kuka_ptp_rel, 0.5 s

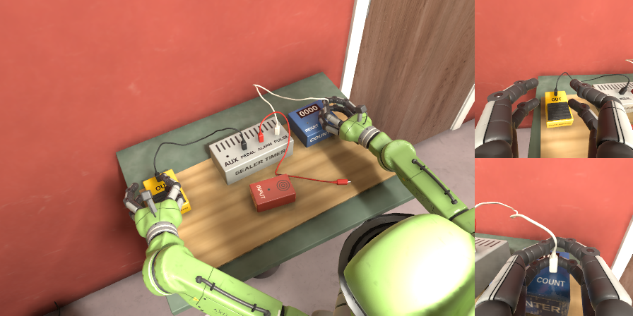R joints 2 -11 17 83 77 -13 16, 653 -173 102, 99 15 -6, 15 -99 6, 0, tips 19 0 146, 18 6 146, -18 11 146, -18 -13 145. L joints 40 -31 63 79 73 -72 58, 571 376 211, 94 -13 -32, -14 -99 0, 49, tips 18 33 147, 18 -32 147, -18 -33 147, -18 32 147. Torso joints 737. Base. Camera 25 379 956, 56 -23 -80, -47 -88 -8

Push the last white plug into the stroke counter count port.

R: PTP_REL {A1 -0.03, A2 -1.20, A3 2.39, A4 -0.68, A5 -2.45, A6 -0.14, A7 2.56}
L: PTP_REL {A1 0.06, A2 -0.04, A3 -0.03, A4 0.03, A5 0.08, A6 -0.01, A7 -0.08}
L: GRIP(49.6)
